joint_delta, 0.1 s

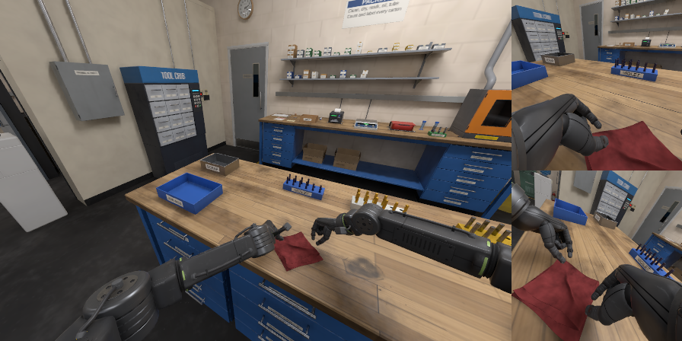R joints 49 83 -62 108 84 -38 24, 493 -342 937, -2 31 -95, 99 10 1, 4, tips 13 28 104, 13 51 106, 5 37 62, -8 34 55, -18 33 50. L joints 67 -4 -85 73 25 -53 109, 555 -230 925, 5 -63 -78, -100 -9 0, 6, tips 12 -26 104, 13 -53 105, 6 -37 62, -8 -34 55, -17 -33 50. Torso joints 731. Camera 142 -27 1431, 86 -23 -46, -26 -96 0

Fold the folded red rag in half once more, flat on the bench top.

R500499500499500500499501t500500501i499501499m500500500r500500500l500500500 L494501497489496512498501t499499500i499500500m500500499r500500500l499500499
